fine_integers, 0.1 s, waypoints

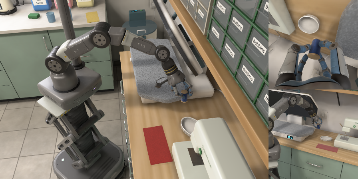R 581 268 151, 58 5 -81, -8 100 1, 24, tips 0 -17 123, 29 0 123, 0 20 125, -30 0 123. Camera 898 -470 897, -48 56 -67, 78 62 -3
58120,26784,15056,-963,25194,421,2365,0,-1691,12272,2900,0,12333,0,2013,12463,-2974,0,12304

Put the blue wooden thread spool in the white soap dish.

62807,24128,11056,-787,25155,395,910,0,-431,11670,2853,0,12305,0,236,11623,-2946,0,12302
